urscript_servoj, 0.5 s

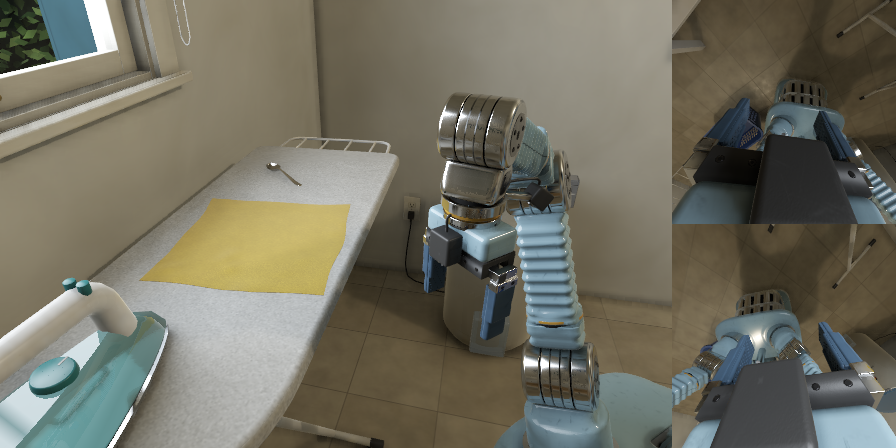R joints -31 -4 2 79 -18 115 26, 321 -203 905, 0 0 -100, 0 -100 0, 94. L joints -25 13 0 59 -20 115 17, 424 203 904, 0 0 -100, 0 -100 0, 94. Torso joints 198. Camera 663 128 1279, -40 -78 -49, -88 48 -4
servoj([-0.5468, -0.0722, 0.0269, 1.3837, -0.3210, 2.0030, 0.4613]) # right
rq_move(0) # right
servoj([-0.4288, 0.2191, 0.0067, 1.0358, -0.3526, 2.0148, 0.3030]) # left
rq_move(0) # left
set_torso([0.198])

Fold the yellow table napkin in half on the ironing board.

servoj([-0.5533, -0.0838, 0.0129, 1.4201, -0.3198, 1.9778, 0.4621]) # right
servoj([-0.4181, 0.2055, 0.0136, 1.0794, -0.3501, 1.9852, 0.3102]) # left
set_torso([0.238])
